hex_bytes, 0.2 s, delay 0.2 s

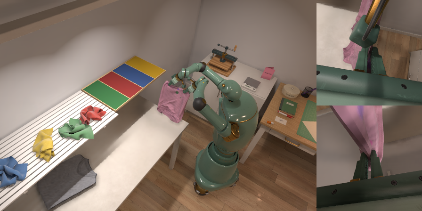R 197 1234 1517, -48 82 30, -58 -4 -82, 8. L 322 1232 1426, -51 79 33, 58 3 81, 9. Base. Camera 2302, 5 70 71, 100 -8 0

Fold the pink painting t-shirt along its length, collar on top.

7697C172B8247F47E7F2B8A28397317D880B7E4EFB800800800
